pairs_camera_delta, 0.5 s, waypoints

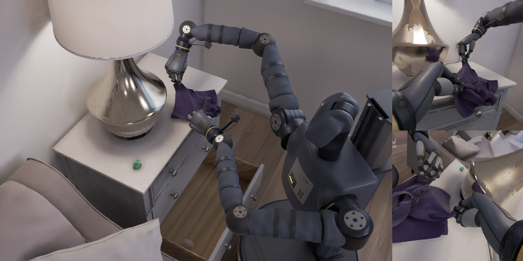R -71 -203 1742, -2 68 74, -47 65 -60, 0, tips 15 53 120, 24 56 127, 5 38 118, -10 43 56, -22 41 51. L 25 -63 1670, 1 -20 98, 80 59 11, 0, tips 13 -42 126, 25 -47 125, 6 -52 128, -12 -74 122, -22 -42 51. Camera 2007, 1 -66 -75

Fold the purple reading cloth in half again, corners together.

R: position x=-5 y=+19 z=+41 rotation rx=+0.1 ry=+0.0 rz=-0.1 thumb thumb_x=+4 thumb_y=+21 thumb_z=-12 index index_x=-5 index_y=-21 index_z=-9 middle middle_x=+0 middle_y=-2 middle_z=-1 ring ring_x=+0 ring_y=+0 ring_z=+0 little little_x=+0 little_y=+1 little_z=+1 | L: position x=+0 y=+0 z=+0 thumb thumb_x=+7 thumb_y=-39 thumb_z=-19 index index_x=-7 index_y=+16 index_z=-8 middle middle_x=-2 middle_y=+22 middle_z=-14 ring ring_x=+0 ring_y=+0 ring_z=+0 little little_x=+0 little_y=+1 little_z=+0
